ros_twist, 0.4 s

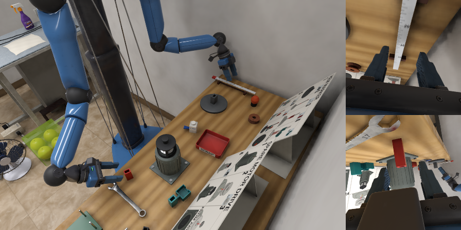R 389 -362 72, 33 75 -57, -92 40 0, 55. L 417 454 70, 47 1 -88, -3 100 0, 51. Base. Camera 898 -498 855, -50 47 -72, 74 67 -8

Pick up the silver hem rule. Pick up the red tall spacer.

right_twist: {linear: {x: 0.026, y: 0.055, z: -0.064}, angular: {x: 0.00, y: 0.00, z: 0.00}}
right_gripper: {position: 0.044}
left_twist: {linear: {x: 0.026, y: -0.009, z: -0.071}, angular: {x: 0.00, y: 0.00, z: 0.01}}
left_gripper: {position: 0.042}
cmd_vel: {linear: {x: 0.000, y: 0.000}, angular: {z: 0.000}}
